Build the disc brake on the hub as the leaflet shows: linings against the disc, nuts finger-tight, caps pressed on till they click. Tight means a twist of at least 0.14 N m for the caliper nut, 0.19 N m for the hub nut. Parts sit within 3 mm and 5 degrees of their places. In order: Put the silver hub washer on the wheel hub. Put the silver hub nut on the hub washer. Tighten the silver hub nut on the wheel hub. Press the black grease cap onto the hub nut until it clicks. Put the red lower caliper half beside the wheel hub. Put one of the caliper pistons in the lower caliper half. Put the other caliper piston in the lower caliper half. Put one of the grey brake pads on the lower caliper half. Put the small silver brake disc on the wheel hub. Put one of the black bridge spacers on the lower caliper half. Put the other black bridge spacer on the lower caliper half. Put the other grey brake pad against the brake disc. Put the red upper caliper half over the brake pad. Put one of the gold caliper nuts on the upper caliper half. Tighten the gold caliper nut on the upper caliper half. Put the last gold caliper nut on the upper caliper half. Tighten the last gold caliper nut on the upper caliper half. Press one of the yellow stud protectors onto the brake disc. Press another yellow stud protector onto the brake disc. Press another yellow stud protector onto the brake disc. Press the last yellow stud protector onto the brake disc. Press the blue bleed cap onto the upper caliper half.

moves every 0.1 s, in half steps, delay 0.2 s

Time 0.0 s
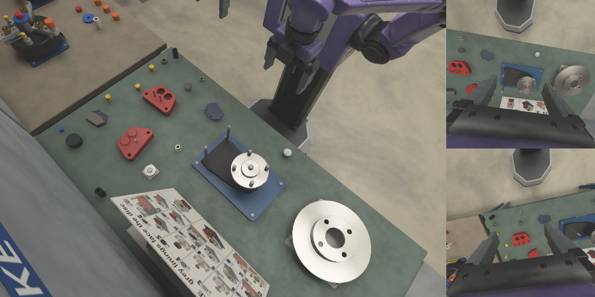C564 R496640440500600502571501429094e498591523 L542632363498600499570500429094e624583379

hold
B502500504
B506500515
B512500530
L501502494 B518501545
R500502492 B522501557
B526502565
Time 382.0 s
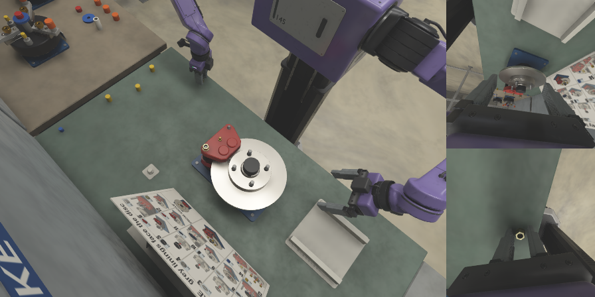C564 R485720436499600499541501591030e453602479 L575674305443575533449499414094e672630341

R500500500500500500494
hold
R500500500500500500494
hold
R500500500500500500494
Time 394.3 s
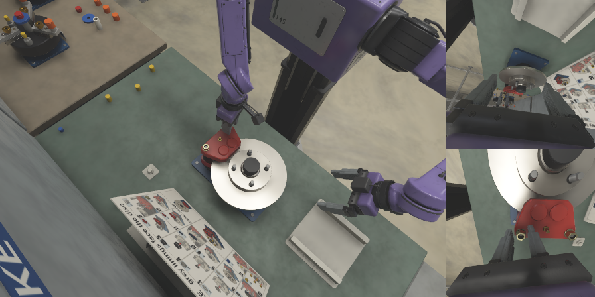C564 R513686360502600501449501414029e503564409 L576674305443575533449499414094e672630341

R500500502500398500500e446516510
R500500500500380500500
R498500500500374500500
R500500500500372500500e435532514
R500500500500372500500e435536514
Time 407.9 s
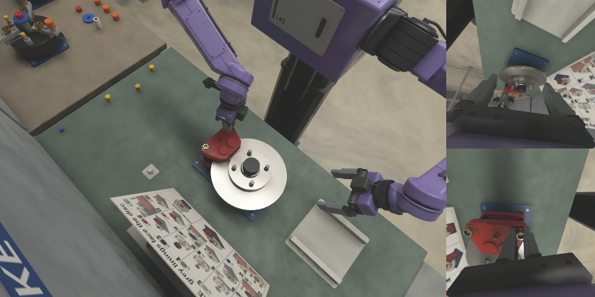C564 R510686362498600500564502577017e468590418 L575674306443575533449499414094e672630341

R505500495498622500500e531460489
R505500495498622500500e534460487
R503500495498622500500e536460486
R503500495498622500500e540458487
R503500495498624500500e544458486
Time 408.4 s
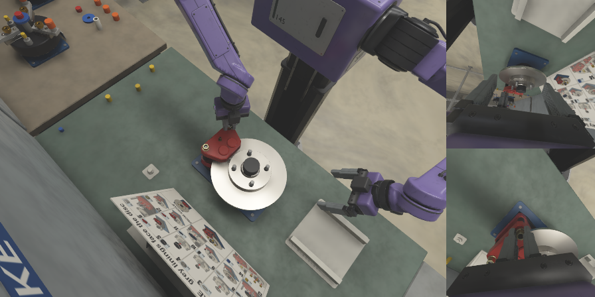C564 R511686363498600502600502501017e474581416 L575674306443575533449499414094e672630341

R503500495498624500500e548458486
R503500495498622500500e551460485
R501500494498622500500e553462485
R501500496498622500500e557464486
R501500496500622500500e559466485
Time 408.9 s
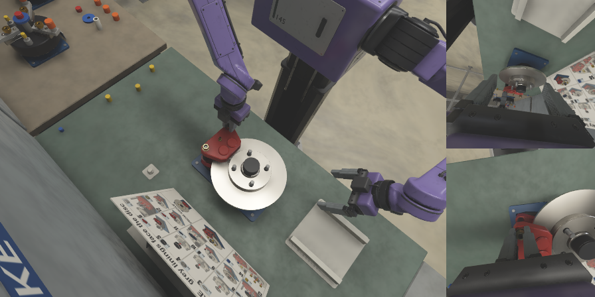C564 R513687362500600502565502424017e483573413 L575674306443575533449499414094e672630341

R501500496500622500500e561468485
R501500496500622502500e563472486
R501500496500620502500
R503500497500604502500
R502500498500582502500
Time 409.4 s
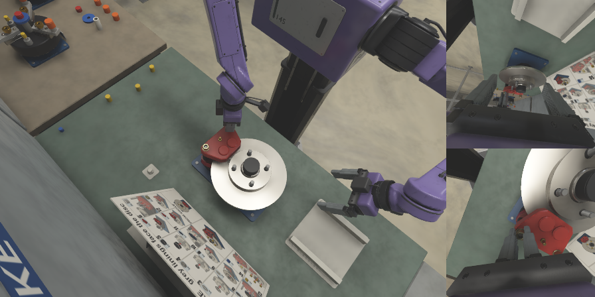C564 R513687360502600501483502401017e495567410 L575674306443575533449499414094e672630341

R502500498500550500500
hold
hold
hold
hold
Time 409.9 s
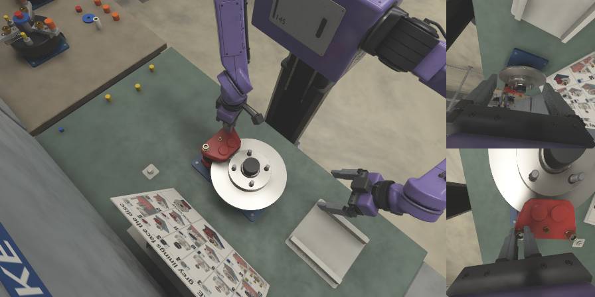C564 R513687360502600501449502414017e501565409 L575674306443575533449499414094e672630341

R502500498500500500515
R502500498500500500513
hold
hold
R498500502500490500500
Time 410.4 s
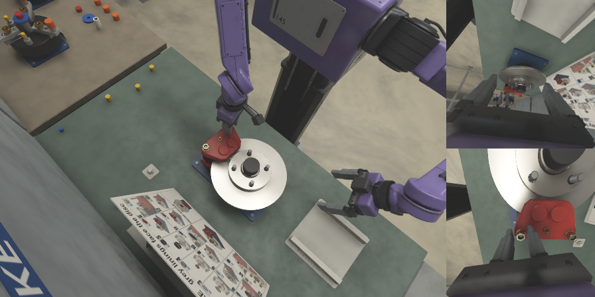C564 R513687360502600501449502414030e501565409 L576674305443575533449499414094e672630341

R500500502500470500500
R500500500500440500500e468510507
R500500500500410500500e451516509
R498500500498388500500e440524511
R498500500498376500500e436528512
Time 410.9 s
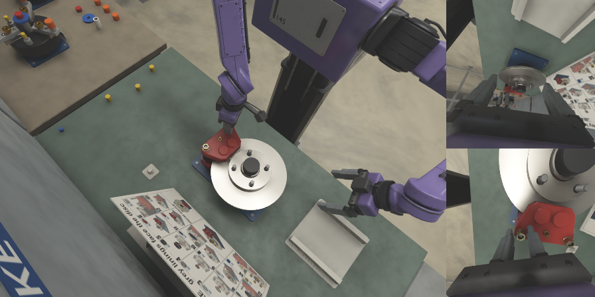C564 R513687360502600501475502403030e497566410 L576674305443575533449499414094e672630341

R498500500500372500500e436532512
R500500500500372500500e438536512
R498500500500372500500e442538513
R500500500500372500500e443540514
R500500500500372500500e447542515
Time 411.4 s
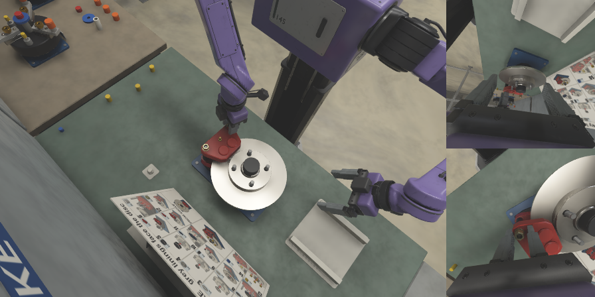C564 R513687361500600502561501421030e484573413 L576674305443575533449499414094e672630341

R500500500500372500500e449544515
R500500500500372500500e454544514
R500500500500370500500e458544513
R500500500500370500500e462544514
R500500500498372500500e464544514
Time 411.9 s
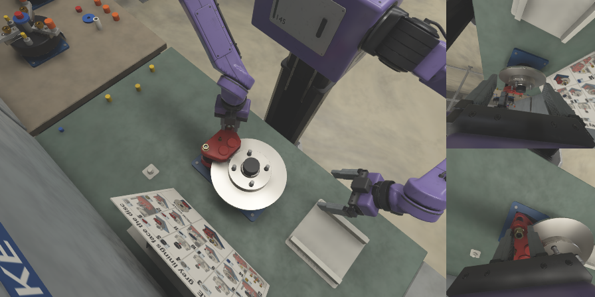C564 R512687362499600502600501502030e474582416 L575674305443575533449499414094e672630341

R500500500498372500500e468544513
R500500500500372500500e473544512
R500500500500372502500e475542511
R500500502500372502500e477542511
R500500502500370500500e479540512
